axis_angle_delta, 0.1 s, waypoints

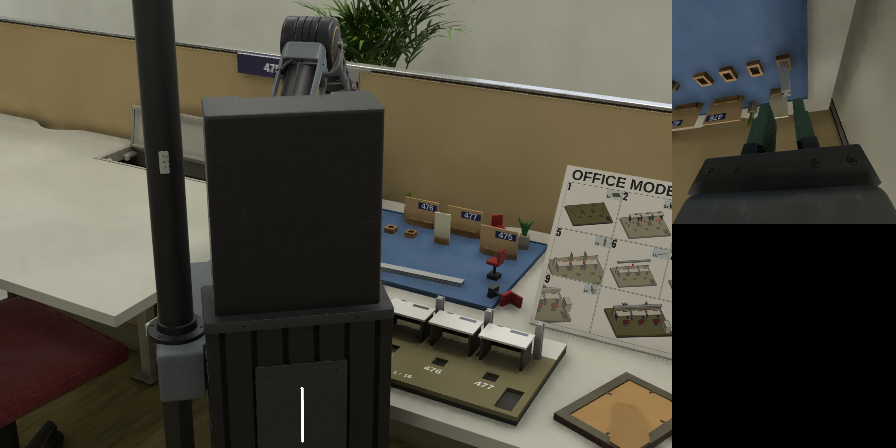R 602 -231 125, 20 -18 -96, 66 75 0, 24. Base. Camera -1267 137 812, 91 -16 -39, -17 -99 0

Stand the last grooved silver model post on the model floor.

position: 0.4 0.1 -1.8; rotation: 0.00 0.00 1.00 0.5
base: 0.0 0.0 0.0
